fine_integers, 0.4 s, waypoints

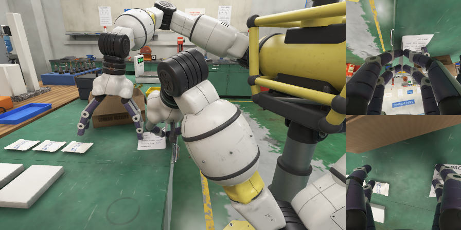R 736 -258 37, 13 -2 -99, -97 18 -13, 202, tips 29 -117 235, 29 117 235, -29 117 235, -29 -116 235. L 538 -141 81, -6 -71 -70, 98 -18 9, 0, tips 30 11 236, 29 -13 236, -29 -14 236, -29 10 236. Camera 698 477 376, -27 -89 -36, -96 29 1
73622,-25850,3691,-19497,23500,-1546,20170,2948,-11668,23462,2948,11694,23459,-2948,11677,23461,-2948,-11642,23470,53816,-14106,8072,19333,15498,-7169,0,2978,1064,23586,2948,-1260,23554,-2948,-1388,23606,-2948,969,23562

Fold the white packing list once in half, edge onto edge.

73655,-25902,3506,-19460,23469,-1585,20170,2948,-11660,23465,2948,11589,23545,-2948,11729,23452,-2948,-11635,23473,54406,-14301,8071,19363,16066,-7944,0,2939,-713,22767,2948,1303,22445,-2948,1149,22428,-2948,-1476,22423
